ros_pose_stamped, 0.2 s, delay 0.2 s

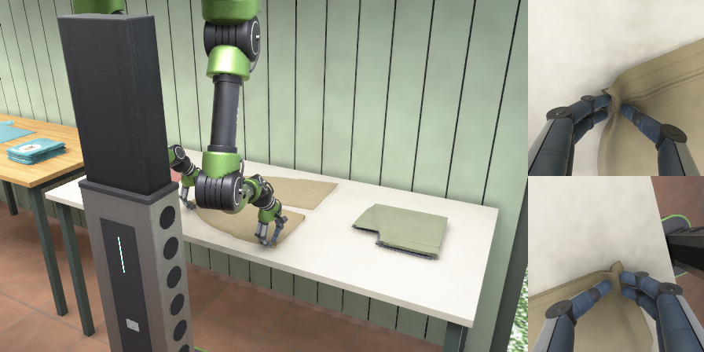R 292 -203 15, 0 0 -100, -95 31 0, 11, tips 0 -15 143, 12 14 144, -12 14 144. L 406 203 16, 1 0 -100, 88 -47 1, 16, tips 0 15 144, 12 -17 145, -12 -18 146. Base. Camera -938 -866 856, 80 45 -39, 48 -88 -2
right_pose: {position: {x: 0.2917, y: -0.2028, z: 0.0154}, orientation: {x: -0.586, y: 0.811, z: 0.001, w: 0.002}}
right_gripper: {position: 0.0111}
right_thumb: {thumb_x: 0.0000, thumb_y: -0.0146, thumb_z: 0.1431}
right_index: {index_x: 0.0115, index_y: 0.0136, index_z: 0.1445}
right_middle: {middle_x: -0.0115, middle_y: 0.0136, middle_z: 0.1443}
left_pose: {position: {x: 0.4062, y: 0.2033, z: 0.0164}, orientation: {x: 0.858, y: 0.513, z: 0.004, w: 0.003}}
left_gripper: {position: 0.0158}
left_thumb: {thumb_x: 0.0000, thumb_y: 0.0155, thumb_z: 0.1435}
left_index: {index_x: 0.0115, index_y: -0.0167, index_z: 0.1451}
left_middle: {middle_x: -0.0115, middle_y: -0.0181, middle_z: 0.1461}
base: {forward: 0.0000, left: 0.0000, turn_left: 0.000}

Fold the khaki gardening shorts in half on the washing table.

right_pose: {position: {x: 0.2956, y: -0.2041, z: 0.0131}, orientation: {x: -0.585, y: 0.811, z: 0.001, w: 0.001}}
right_gripper: {position: 0.0160}
right_thumb: {thumb_x: 0.0000, thumb_y: -0.0152, thumb_z: 0.1437}
right_index: {index_x: 0.0115, index_y: 0.0144, index_z: 0.1454}
right_middle: {middle_x: -0.0115, middle_y: 0.0153, middle_z: 0.1452}
left_pose: {position: {x: 0.4089, y: 0.2012, z: 0.0136}, orientation: {x: 0.858, y: 0.513, z: 0.000, w: -0.002}}
left_gripper: {position: 0.0020}
left_thumb: {thumb_x: 0.0000, thumb_y: 0.0065, thumb_z: 0.1402}
left_index: {index_x: 0.0115, index_y: -0.0094, index_z: 0.1433}
left_middle: {middle_x: -0.0115, middle_y: -0.0088, middle_z: 0.1431}
base: {forward: 0.0001, left: -0.0001, turn_left: 0.000}
